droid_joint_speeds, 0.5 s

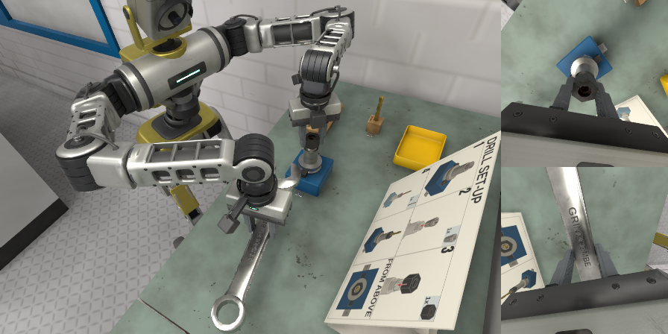R joints 105 24 -99 70 -76 93 -71, 537 -136 150, 0 -1 -100, -90 -45 0, 37. L joints 100 36 -85 100 100 -99 -149, 436 130 150, 0 0 -100, 57 82 0, 36. Torso joints 355. Base. Camera 807 -340 713, -55 39 -74, 66 74 -9

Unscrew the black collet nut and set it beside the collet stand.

[0.00, 0.00, 0.00, 0.00, 0.00, 0.00, 0.00, 0.75, 0.05, 0.01, -0.06, 0.01, 0.03, 0.05, 1.26, 0.77, 0.000, 0.000, 0.000, 0.000]
